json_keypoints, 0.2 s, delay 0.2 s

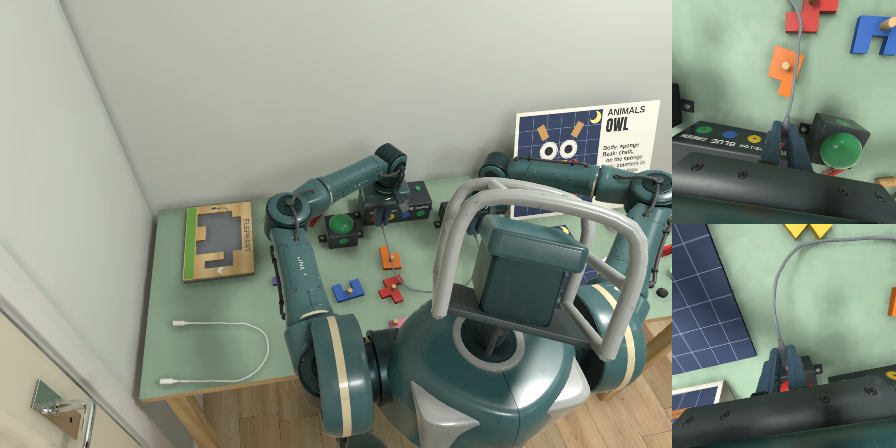R 462 -215 821, 0 0 -100, 0 100 0, 10. L 525 15 822, 0 1 -100, 1 100 1, 10. Base. Camera -242 276 1735, 64 -12 -76, -16 -99 2
{"right": {"points": [463.0, -214.7, 941.3, 462.4, -229.9, 821.3, 462.5, -200.0, 821.2]}, "left": {"points": [525.7, 14.4, 942.1, 525.4, 29.9, 822.2, 525.3, 0.1, 822.0]}, "base": [0.0, 0.0, 0.000]}

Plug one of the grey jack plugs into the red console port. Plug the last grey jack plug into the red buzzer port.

{"right": {"points": [477.1, -214.5, 897.3, 476.8, -224.4, 777.3, 476.7, -204.4, 777.3]}, "left": {"points": [540.2, 15.1, 899.2, 539.9, 25.7, 779.3, 540.0, 5.4, 779.2]}}
